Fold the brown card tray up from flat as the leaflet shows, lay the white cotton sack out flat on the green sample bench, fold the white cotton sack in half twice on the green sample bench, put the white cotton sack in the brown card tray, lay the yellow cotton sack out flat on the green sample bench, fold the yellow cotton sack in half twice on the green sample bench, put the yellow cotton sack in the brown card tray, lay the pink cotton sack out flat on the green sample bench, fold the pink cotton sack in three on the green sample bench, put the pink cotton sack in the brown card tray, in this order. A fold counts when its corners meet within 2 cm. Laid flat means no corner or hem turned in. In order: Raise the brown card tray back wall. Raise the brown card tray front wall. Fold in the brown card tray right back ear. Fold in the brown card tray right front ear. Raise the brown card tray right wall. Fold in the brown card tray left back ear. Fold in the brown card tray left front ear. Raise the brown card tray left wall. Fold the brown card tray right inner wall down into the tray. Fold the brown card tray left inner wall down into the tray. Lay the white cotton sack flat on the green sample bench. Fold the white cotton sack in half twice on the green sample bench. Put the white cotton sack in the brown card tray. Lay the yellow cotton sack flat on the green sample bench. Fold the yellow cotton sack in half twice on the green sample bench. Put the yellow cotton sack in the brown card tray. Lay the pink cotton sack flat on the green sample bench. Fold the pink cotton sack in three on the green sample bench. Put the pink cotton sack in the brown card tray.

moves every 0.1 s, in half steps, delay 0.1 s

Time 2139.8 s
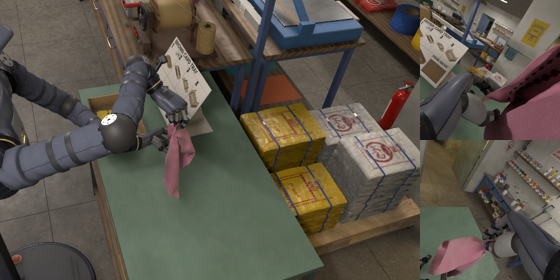C545 R498738503518598490586479453000t513539624i525552626m506557625r490543556l478542551e461689439 L499784519590537475469511405037t515479624i524428625m507427626r490460567l478461560e393785563

Lt500497500i500501500m500502500
Lt500494500i500505500m500506500
hold
Lt500495500i500505500m500506500
Lt500496500i500505500m500506500
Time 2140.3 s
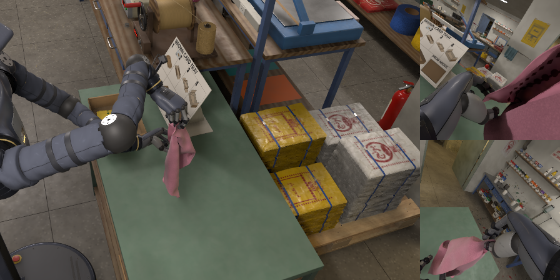C545 R498738503518598490586479453000t513539624i525552626m506557625r490543556l478542551e461689439 L499784519590537475469511405027t515474624i524432625m507433626r490460567l478461560e393785563

Lt500496500i500505500m500506500
Lt500496500i500505500m500506500
Lt500496500i500505500m500506500
Lt500495500i500505500m500506500
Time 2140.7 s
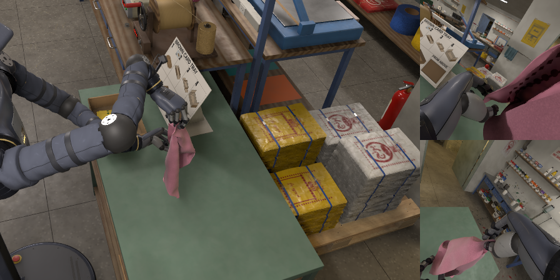C545 R498738503518598490586479453000t513539624i525552626m506557625r490543556l478542551e461689439 L499784519590537475469511405015t515469625i524438625m507440626r490460567l478461560e393785563

Lt500495500i500505500m500506500
Lt500495500i500505500m500506500
Lt500495500i500505500m500506500
Lt500495500i500505500m500506499
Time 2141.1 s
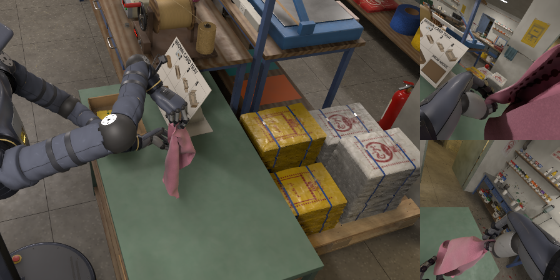C545 R498738503518598490586479453000t513539624i525552626m506557625r490543556l478542551e461689439 L499784519590537475469511405003t515463625i524444626m507448626r490460567l478461560e393785563

Lt500495500i500506500m500505499
Lt500493499i500506499
Lt499492499i500506498
Lt500494498i499503499m499504498
